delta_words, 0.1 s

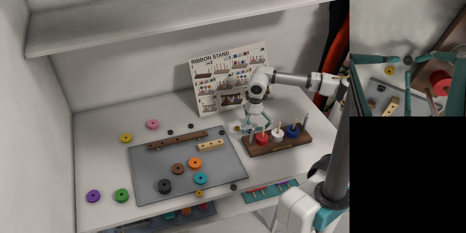R 295 1130 1028, 0 100 0, 25 0 -97, 41, tips 0 -27 168, 23 14 167, -23 13 167. Base. Camera 1133, -5 70 71, 100 7 0

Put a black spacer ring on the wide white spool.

R down 14 near 1 open 1t500501500i500500500m500500500 B500500500
